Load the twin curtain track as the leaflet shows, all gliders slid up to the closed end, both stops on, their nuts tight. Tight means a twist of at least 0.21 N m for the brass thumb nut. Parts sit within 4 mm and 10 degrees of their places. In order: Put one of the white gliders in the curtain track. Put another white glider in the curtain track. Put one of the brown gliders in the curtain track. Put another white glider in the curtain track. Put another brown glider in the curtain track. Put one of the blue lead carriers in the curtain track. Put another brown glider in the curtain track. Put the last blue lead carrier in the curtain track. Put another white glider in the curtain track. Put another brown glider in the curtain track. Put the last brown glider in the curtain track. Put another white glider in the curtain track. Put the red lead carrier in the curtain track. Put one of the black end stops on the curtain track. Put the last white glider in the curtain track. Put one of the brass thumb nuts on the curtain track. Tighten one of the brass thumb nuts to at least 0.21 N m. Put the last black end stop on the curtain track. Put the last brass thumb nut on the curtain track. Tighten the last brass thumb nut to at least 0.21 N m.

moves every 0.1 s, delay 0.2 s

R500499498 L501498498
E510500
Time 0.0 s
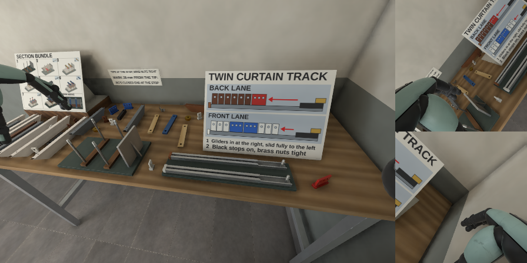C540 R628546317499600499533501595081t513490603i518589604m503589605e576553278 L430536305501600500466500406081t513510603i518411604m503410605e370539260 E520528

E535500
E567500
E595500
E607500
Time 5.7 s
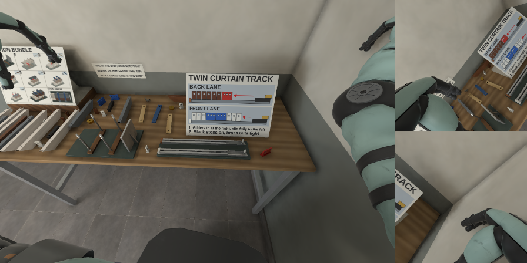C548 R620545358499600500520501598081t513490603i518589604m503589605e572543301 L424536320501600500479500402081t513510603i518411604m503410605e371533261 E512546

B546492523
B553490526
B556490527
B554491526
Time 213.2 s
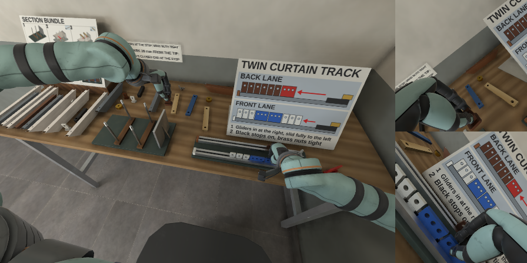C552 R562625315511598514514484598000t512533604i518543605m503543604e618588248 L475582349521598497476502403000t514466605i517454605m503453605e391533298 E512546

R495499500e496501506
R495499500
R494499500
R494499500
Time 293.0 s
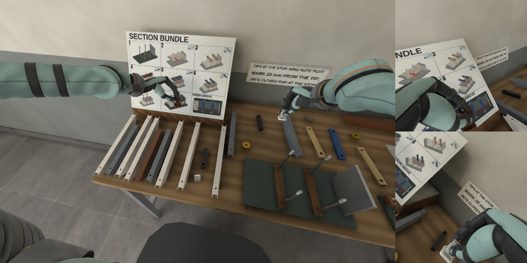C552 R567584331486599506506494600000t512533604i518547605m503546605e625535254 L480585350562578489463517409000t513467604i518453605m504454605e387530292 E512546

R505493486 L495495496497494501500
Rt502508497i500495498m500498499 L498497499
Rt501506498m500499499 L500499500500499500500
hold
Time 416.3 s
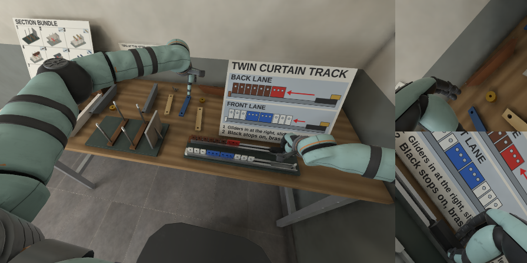C552 R579628326510599504514495599011t513528604i518552605m504552605e625558256 L493603391501600500480500402081t513511603i518411604m503411606e431547320 E512546

hold
R499500499498500500500
hold
R500501499499500500500
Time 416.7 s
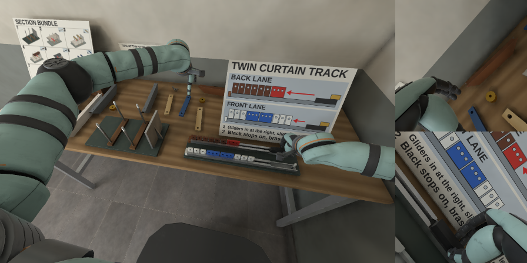C552 R579628326510599502514497599011t513528604i518553605m504552605e624558257 L493603391501600500480500402081t513511603i518411604m503411606e431547320 E512546

R500501499499500500500
hold
R499499499
hold
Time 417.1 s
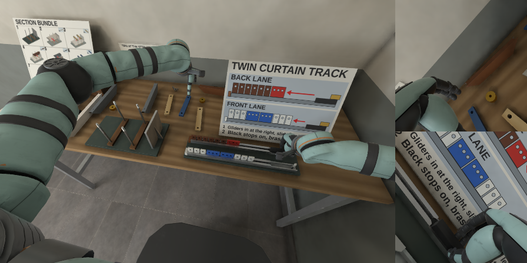C552 R579629327510600500514499599011t513528604i518552605m504552605e624558258 L493603391501600500480500402081t513511603i518411604m503411606e431547320 E512546

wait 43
Rt500505499i500496499m500497498
Rt500501500i500499500m500499500
Rt500499500i500501500m500501500
Rt500499500i500502500m500502500
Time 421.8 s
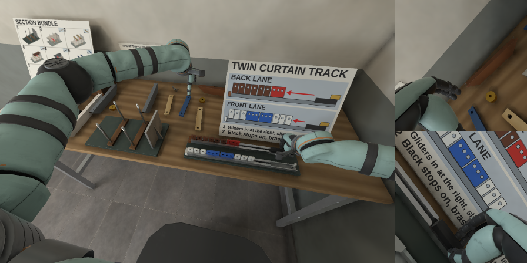C552 R579629327510600500514499599012t513528605i518552605m504552605e624558258 L493603391501600500480500402081t513511603i518411604m503411606e431547320 E512546

Rt500498500i500503500m500502500
Rt500497500i500503500m500503500
Rt500494500i500506500m500505500
Ri500504500m500504500
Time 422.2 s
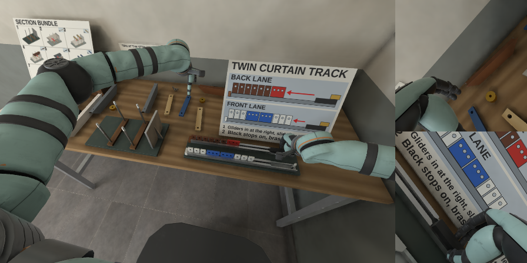C552 R579629327510600500514499599017t513525605i518556606m504555605e624558258 L493603391501600500480500402081t513511603i518411604m503411606e431547320 E512546

Ri500502500
hold
R500496499i500499500
R500492499
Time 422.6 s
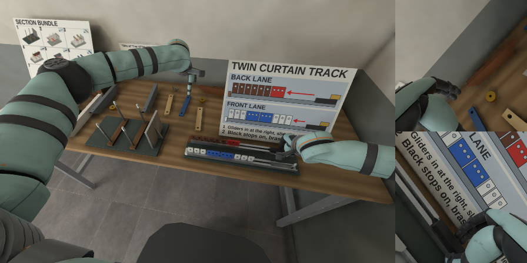C552 R579629327510600500514499599026t513520605i518559606m504559605e624558258 L493603391501600500480500402081t513511603i518411604m503411606e431547320 E512546

R499488499
R499483499
R500478500
R500475501
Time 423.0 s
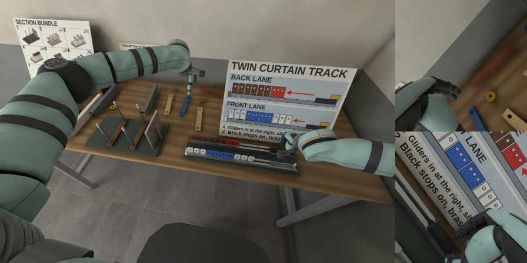C552 R579626327510600500514499599026t513520605i518558606m504559605e624557258 L493603391501600500480500402081t513511603i518411604m503411606e431547320 E512546

R501470503501500501500
R501461507503500501500
R502454510504500502500
R502451511504500502500
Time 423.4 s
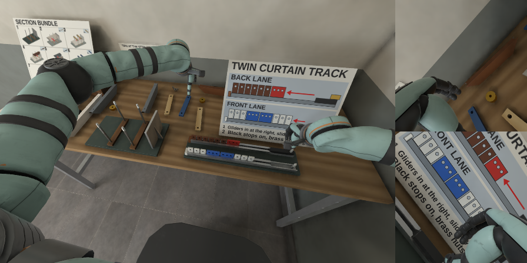C552 R580612329509600502514497599026t513520605i518558606m504559605e626549256 L493603391501600500480500402081t513511603i518411604m503411606e431547320 E512546

R502451512505500502500e500477497
R502453515505499502500
R503454518504499501500
R504454520503499501500
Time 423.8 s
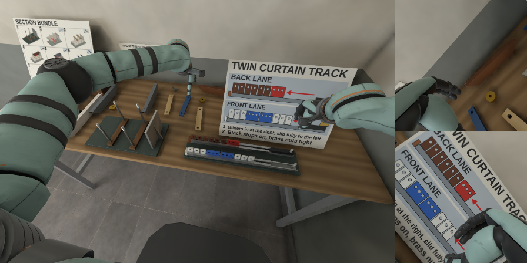C552 R581591335505599509513490599026t513520605i518558606m504559605e626539254 L493602391501600500480500402081t513511603i518411604m503411606e431547320 E512546

R504455521503499501500
R504456521504498501500
R504456521504498501500
R504456521504499501500
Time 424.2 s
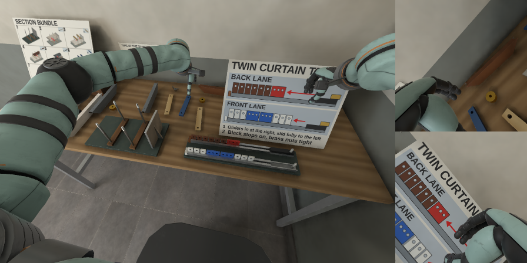C552 R583572344503599514511486598026t513520605i518558606m504559605e624533256 L493602391501600500480500402081t513511603i518411604m503411606e431547320 E512546

R504460519504499501500
R502468514503499501500
R501479508
R500490503502500500500
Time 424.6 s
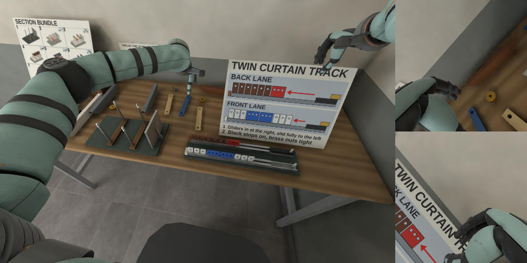C552 R584556352501598518510482598026t513520605i518558606m504559605e621529259 L493602391501600500480500402081t513511603i518411604m503411606e431547320 E512546

hold
hold
hold
hold
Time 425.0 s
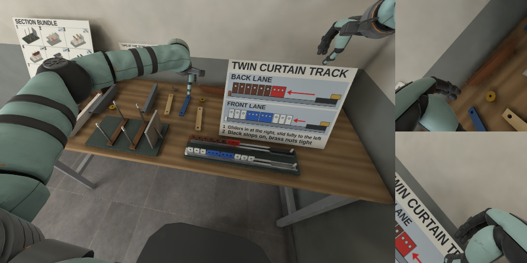C552 R585553354501598520510480598026t513520605i518558606m504559605e620528260 L493602391501600500480500402081t513511603i518411604m503411606e431547320 E512546

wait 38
B503499500
B512493501
B525486502
B533482503
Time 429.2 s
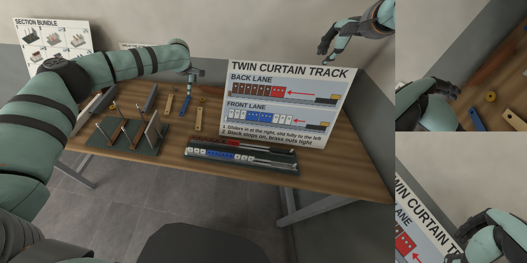C552 R585553354501598520510480598026t513520605i518558606m504559605e620528261 L493602391501600500480500402081t513511603i518411604m503411606e431547320 E512546

B532483502
B522488501
hold
hold
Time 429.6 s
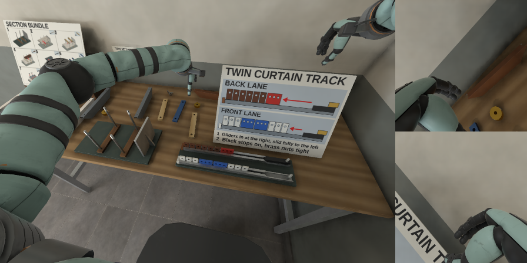C552 R585554355501598519510481598026t513520605i518558606m504559605e619528259 L492604391501600499480499402081t513511603i518411604m503411606e430547319 E512546

hold
hold
hold
hold
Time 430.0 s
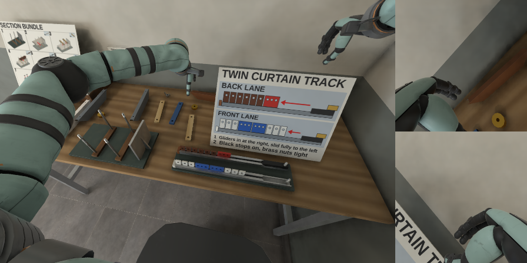C552 R584552353502598521510479597026t513520605i518558606m504559605e621528260 L492601391502600500480501402081t513511603i518411604m503411606e430546321 E512546

hold
hold
hold
hold
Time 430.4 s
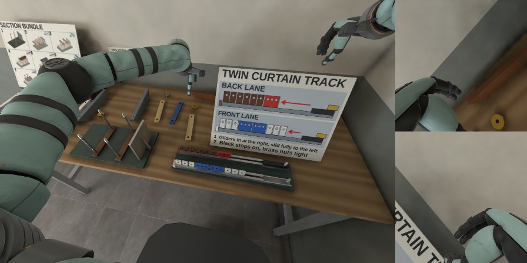C552 R585554354501598519510481598026t513520605i518558606m504559605e619528259 L492603391501600499480499402081t513511603i518411604m503411606e430547319 E512546

hold
hold
hold
hold
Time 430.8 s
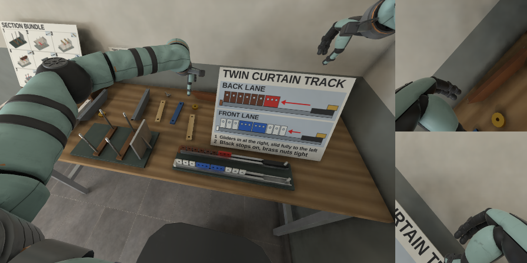C552 R585553354501598520510480598026t513520605i518558606m504559605e620528261 L493602392501600500480500402081t513511603i518411604m503411606e431547320 E512546

hold
hold
hold
hold
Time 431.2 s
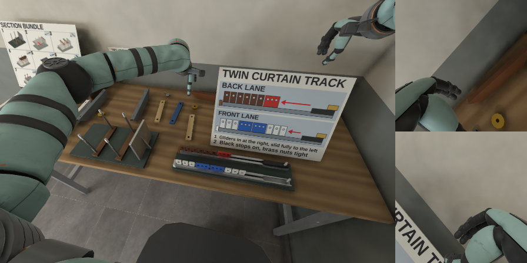C552 R585553354501598520510480598026t513520605i518558606m504559605e620528260 L493602391501600500480500402081t513511603i518411604m503411606e431547320 E512546

hold
hold
hold
hold
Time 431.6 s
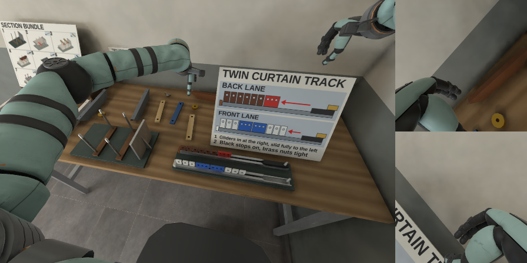C552 R585553354501598520510480598026t513520605i518558606m504559605e620528260 L493602391501600500480500402081t513511603i518411604m503411606e431547320 E512546

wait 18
Li499500500m500503500
Li498500500m500519497
Li496500500m500541484
Li496500500m501546464
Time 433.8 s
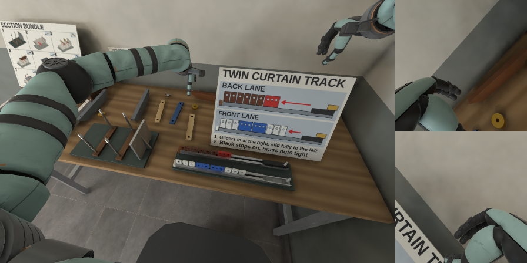C552 R585553354501598520510480598026t513520605i518558606m504559605e620528260 L493602391501600500480500402081t513511603i517411604m503417605e431547320 E512546

Li497500500m502531463
Lm501513476
hold
Lm500501495
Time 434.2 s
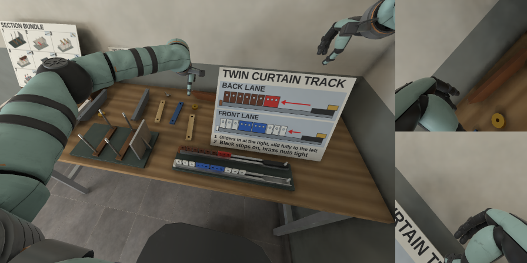C552 R585553354501598520510480598026t513520605i518558606m504559605e620528260 L493602391501600500480500402062t513511603i513410604m505462570e431547320 E512546

Lt500494502i500502501
L500505500t500488502i500507502
L501512502t500485501i500511501
L503521505t500488500i500511501
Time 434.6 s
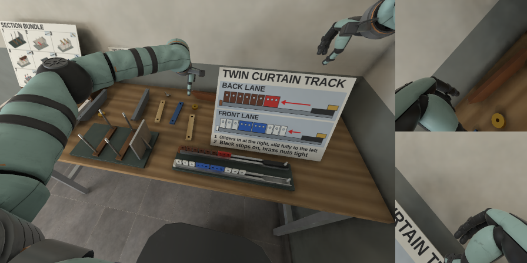C552 R585553354501598520510480598026t513520605i518558606m504559605e620528260 L493604392501600500480500402055t513506605i513413605m505463563e431547320 E512546

L505529507500501500500t499492499i499511500
L504532507t499491500i499512500
L503530505501501500500t500493500i500510500
L501526502t500496500i501500500
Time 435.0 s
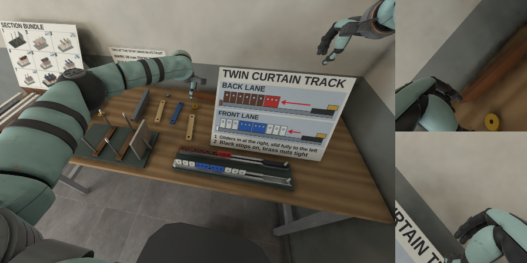C552 R585553354501598520510480598026t513520605i518558606m504559605e620528260 L494614394501600499479499402036t513494605i513426606m505463563e435553320 E512546

L500522500t501492499i501503500m501500498
L499516499t500499500i500502500m501500500
L499512498i500504500
L499506498i500501500m500500501
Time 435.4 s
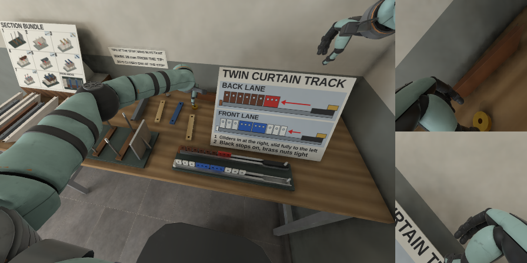C552 R585553354501598520510480598026t513520605i518558606m504559605e620528260 L495626396501600499478500402024t513485604i513433606m505463562e441562320 E512546

Lt500501500
L499498499
Li499500500
hold
L499500498
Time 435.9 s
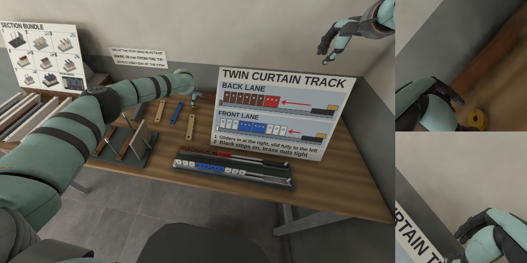C552 R585553354501598520510480598026t513520605i518558606m504559605e620528260 L495628396501600500478500402025t513487605i513434606m505463563e441563319 E512546

L499503498
L499504499
L500504499
L500504499500499500500
L500503498
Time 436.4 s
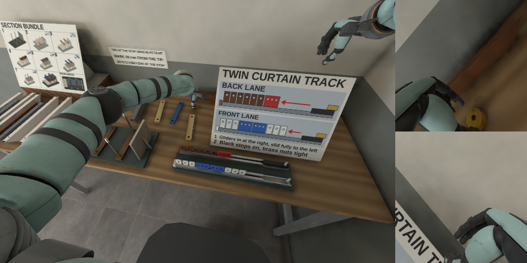C552 R585553354501598520510480598026t513520605i518558606m504559605e620528260 L495630396501600500478500402025t513487605i512434606m505463563e442564319 E512546

L499503498
L499504499
L499504499
L499503498
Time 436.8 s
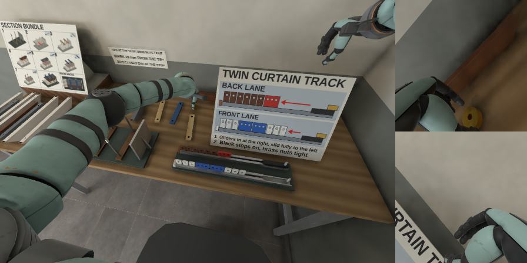C552 R585553354501598520510480598026t513520605i518558606m504559605e620528260 L495632396501600500479500402025t513487605i512434606m505463563e443565319 E512546

L499503498
L499502498
hold
hold
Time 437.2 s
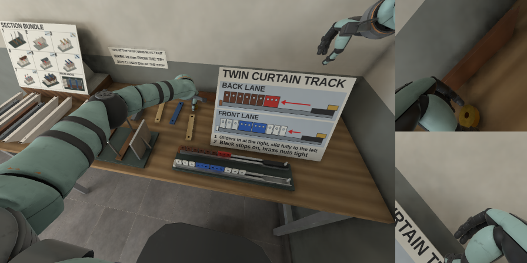C552 R585553354501598520510480598026t513520605i518558606m504559605e620528260 L495635396501600500479500402025t513487605i512434606m505463563e444567319 E512546

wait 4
L499497498
hold
hold
hold
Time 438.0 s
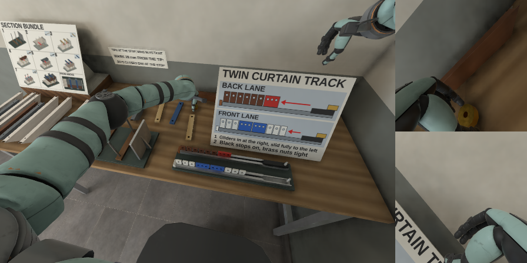C552 R585553354501598520510480598026t513520605i518558606m504559605e620528260 L495635396501600500479500402025t513487605i512434606m505463563e444567319 E512546

L499499498
L499500498t500497500i500504500
Lt500495500i500506500
Lt500495500i500506500
Lt500495500i500507500
Lt500496500
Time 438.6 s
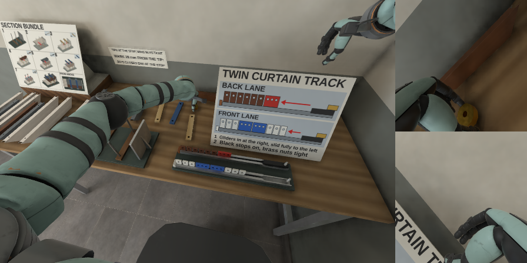C552 R585553354501598520510480598026t513520605i518558606m504559605e620528260 L495635396501600500479500402022t513485605i512437606m505463563e444567319 E512546

Lt500496500i500502500
Lt500498500i501505499
Lt500494499i501509498m500500498
L499498499t501490497i502513496m500500497
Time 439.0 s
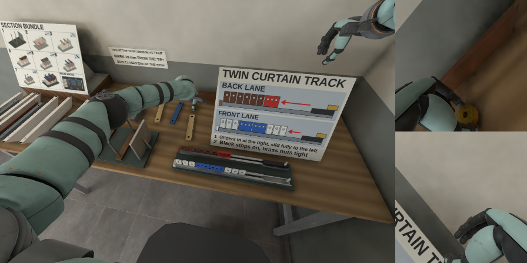C552 R585553354501598520510480598026t513520605i518558606m504559605e620528260 L495635396501600500479500402016t513481605i512442606m505463563e444567319 E512546

Lt501489497
Lt501487497i502512497m500500497
hold
Lm500500497
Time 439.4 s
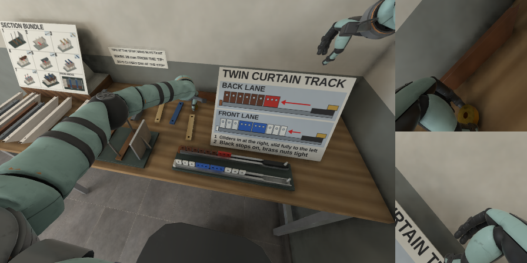C552 R585553354501598520510480598026t513520605i518558606m504559605e620528260 L495635396501600500479500402015t513482604i513444605m506463560e444567318 E512546

hold
hold
L499494498m500500497
L498489498
L498483498
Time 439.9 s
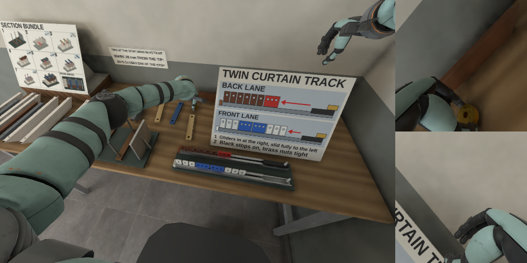C552 R585553354501598520510480598026t513520605i518558606m504559605e620528260 L495635396501600500479500402015t513481604i513443605m506463557e444567318 E512546

L497479497e495487503
L495475492500501500500m500499499
L492473484
L489470474500502500500
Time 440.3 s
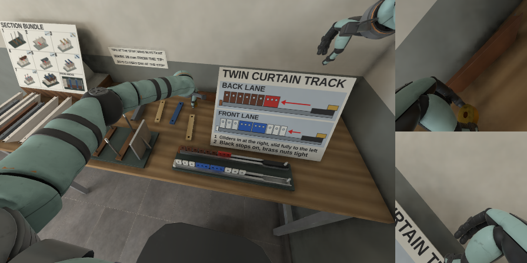C552 R585553354501598520510480598026t513520605i518558606m504559605e620528260 L494629396501600500479500402015t513481604i513443605m506463554e441563319 E512546

L486468466500503500500
L488471461500504500500
L493476457499505500500
L499483454499506500500e477484492
